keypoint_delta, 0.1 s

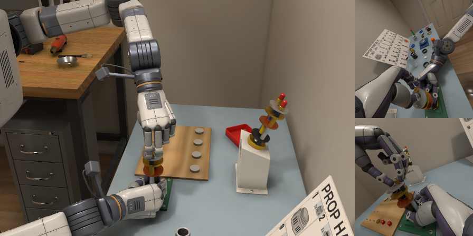R -57 611 745, 15 36 92, 99 -12 -12, 7, tips 22 31 124, 17 63 125, 6 43 72, -10 40 64, -21 39 58. L -59 508 734, 1 100 -2, -28 2 96, 15, tips 16 -32 124, 24 -63 126, 6 -62 126, -10 -41 60, -21 -39 55. Base. Camera 1475, 0 50 87, 100 -1 0

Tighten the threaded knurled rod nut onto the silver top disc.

R501511501493504499502504498t493499500i498500500m500500500r500500500l500500499 L501501499488500498515500502t499501500i500500500m500501500r500501503l500500502 B500500500
